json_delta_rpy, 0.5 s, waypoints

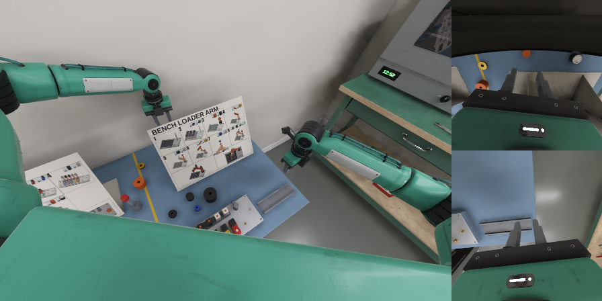R 511 -205 111, 0 0 -100, 68 -73 0, 26. L 643 370 171, 0 -1 -100, 48 -88 0, 43. Base. Camera 129 11 714, 58 8 -81, 14 -99 0

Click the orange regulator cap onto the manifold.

{"right": {"position": {"x": 0.2, "y": 0.0, "z": -0.6}, "rotation": {"roll": 0.1, "pitch": 0.1, "yaw": 0.0}}, "left": {"position": {"x": 8.6, "y": 6.1, "z": -151.1}, "rotation": {"roll": 0.0, "pitch": -0.2, "yaw": 5.0}}, "base": {"forward": 0.1, "left": -0.2, "turn_left": 0.0}}
